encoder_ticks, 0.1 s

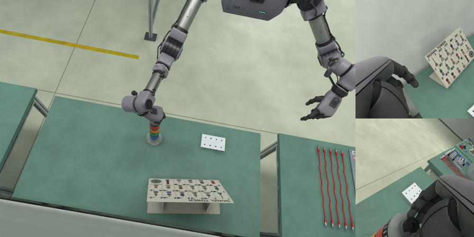R joints 44 17 48 46 -109 -111, 543 -349 325, 0 -1 -100, -27 96 -1, 21, tips 15 28 124, 22 63 125, 5 64 125, -11 40 66, -27 38 60. L joints 17 45 126 61 -91 24, 480 325 555, -8 -24 -97, -97 23 3, 48, tips 15 -3 124, 24 -90 126, 5 -43 74, -11 -40 66, -27 -38 59. Torso joints 720. Base. Camera 1040 -267 1452, -42 3 -91, -15 98 10
2553,2244,2589,2573,813,789,21,15,28,124,22,63,125,5,64,125,-11,40,66,-27,38,60,2241,2563,3478,2745,1012,2322,48,15,-3,124,24,-90,126,5,-43,74,-11,-40,66,-27,-38,59,720,0,0,2048

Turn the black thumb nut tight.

2421,2291,2803,2682,925,1088,3,16,46,120,21,56,123,5,58,122,-11,40,63,-27,38,58,2241,2564,3478,2745,1012,2322,48,15,-3,124,24,-89,126,5,-43,74,-12,-40,65,-27,-38,59,720,0,0,2048
